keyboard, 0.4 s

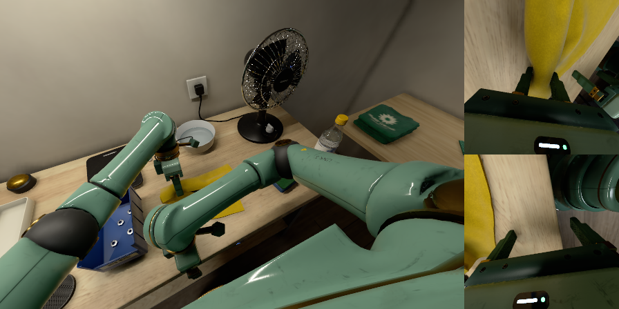R -113 543 112, -1 100 1, 42 1 -91, 108. L -173 513 289, 9 93 -35, 39 -35 -85, 36. Base. Head -25 50. Camera 555, 0 77 64, 100 0 0

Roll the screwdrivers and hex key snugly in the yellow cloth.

R> d2 r8 w2 x6 L> x6
